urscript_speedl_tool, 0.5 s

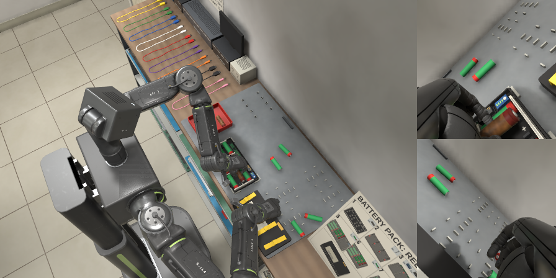R 123 1268 464, 8 99 6, 82 -10 56, 16, tips 13 19 91, 14 59 91, 5 37 62, -9 34 56, -18 33 50. L 25 1308 638, 0 100 0, -87 0 -48, 6, tips 13 -27 104, 14 -53 105, 6 -37 54, -8 -34 49, -18 -33 44. Base. Camera 1370, -6 85 52, 100 7 0

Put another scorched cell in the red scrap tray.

speedl(in_tool([0.000, 0.000, 0.000, 0.00, 0.00, 0.00]), a=5) # right
rq_move(205) # right
set_thumb([0.000, 0.000, 0.000]) # right
set_index([0.000, 0.000, 0.000]) # right
set_middle([0.000, 0.000, 0.000]) # right
set_ring([0.000, 0.000, 0.000]) # right
set_little([0.000, 0.000, 0.000]) # right
speedl(in_tool([-0.033, -0.006, -0.019, 0.00, 0.00, 0.00]), a=5) # left
rq_move(255) # left
set_thumb([0.000, 0.000, 0.000]) # left
set_index([0.000, 0.000, 0.000]) # left
set_middle([0.000, 0.000, 0.000]) # left
set_ring([0.000, -0.003, -0.003]) # left
set_little([-0.001, -0.002, -0.002]) # left
set_base([0.000, 0.000, 0.000])
